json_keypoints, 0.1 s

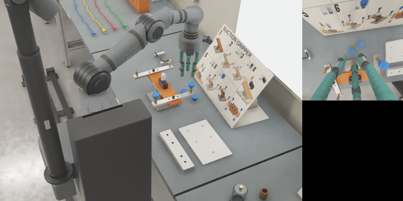R 364 -524 142, 0 0 -100, -86 -51 0, 40. Base. Camera -870 225 1273, 67 -31 -67, -41 -91 0
{"arm": {"points": [363.1, -523.8, 262.4, 389.2, -508.5, 142.5, 337.9, -539.1, 142.3]}, "base": [0.0, 0.0, 0.000]}

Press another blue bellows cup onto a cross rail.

{"arm": {"points": [330.2, -535.2, 221.8, 357.9, -525.1, 101.7, 302.3, -547.2, 102.0]}, "base": [-0.1, 0.0, 0.000]}
